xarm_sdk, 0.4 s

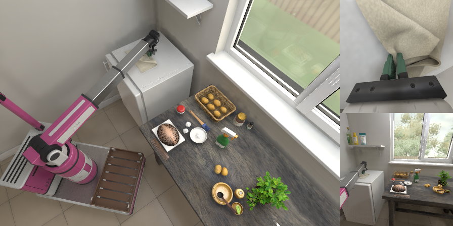R 370 953 28, -26 -17 -95, -80 -51 31, 8. Camera 771 -252 1200, -9 49 -87, 98 18 0
arm.set_servo_cartesian([370.2, 953.3, 28.4, 162.1, 0.0, -57.6])
arm.set_gripper_position(74)

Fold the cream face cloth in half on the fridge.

arm.set_servo_cartesian([370.4, 953.5, 24.9, 162.0, -0.1, -58.1])
arm.set_gripper_position(56)
